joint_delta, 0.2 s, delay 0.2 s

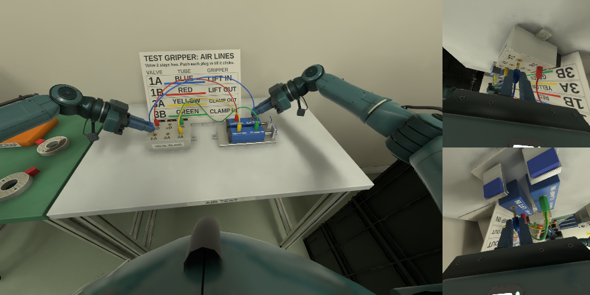R joints 77 37 -75 55 123 -67 -69, 635 -177 90, 18 74 -65, -97 24 0, 13. L joints 81 55 -87 81 130 -54 -64, 568 206 90, 23 -74 -63, 95 30 0, 13. Torso joints 354. Base. Head -4 45. Camera 111 -6 434, 70 -5 -71, -8 -100 0

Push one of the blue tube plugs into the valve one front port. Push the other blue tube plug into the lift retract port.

R489498503496498505491487 L487498502497499508491487 B500500500
